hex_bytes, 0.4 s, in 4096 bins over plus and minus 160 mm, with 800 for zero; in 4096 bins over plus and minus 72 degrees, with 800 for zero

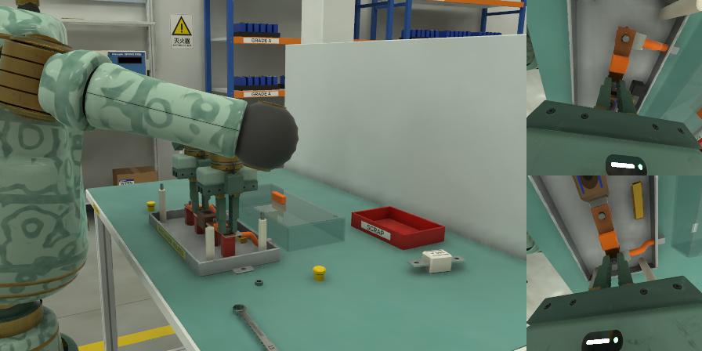R -70 325 965, 0 100 0, 90 0 44, 12. L -140 325 1101, 1 100 -1, 90 0 44, 12. Base. Camera 392, 0 22 97, 100 0 0

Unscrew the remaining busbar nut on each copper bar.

8037FA7FF800800800C347F28017FE8048017F1C34800800800
